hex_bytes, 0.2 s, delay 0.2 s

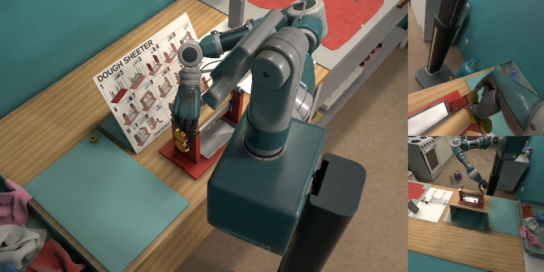R -27 1027 809, 0 100 0, -10 0 -100, 17, tips 15 24 124, 15 68 125, 6 45 69, -10 41 62, -22 41 56. Base. Camera 1220, 0 80 60, 100 0 0

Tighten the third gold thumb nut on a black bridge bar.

800800800800800800E6B79485180185C7BB802800800800800800800800800800800800800
